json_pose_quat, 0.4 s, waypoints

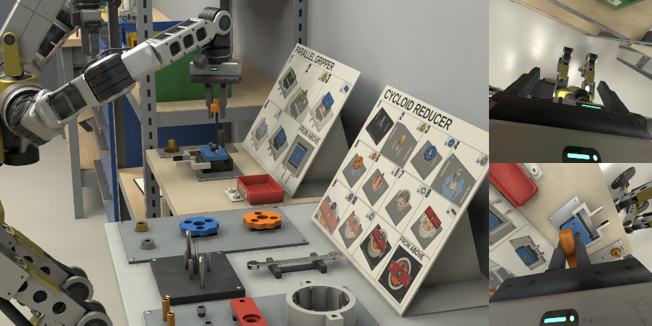R 437 -374 145, 0 0 -100, -86 51 0, 17. L 255 114 224, 0 0 -100, 0 -100 0, 110. Base. Camera -194 -2085 584, 36 89 -29, 92 -38 -1
{"right": {"position": [0.437, -0.374, 0.145], "rotation": [0.001, 0.497, -0.868, 0.001], "gripper": 0.017}, "left": {"position": [0.255, 0.114, 0.224], "rotation": [0.000, 1.000, 0.000, 0.000], "gripper": 0.110}, "base": [0.000, 0.000, 0.000]}

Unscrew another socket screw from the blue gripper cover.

{"right": {"position": [0.436, -0.373, 0.145], "rotation": [0.001, 0.497, -0.868, 0.002], "gripper": 0.000}}
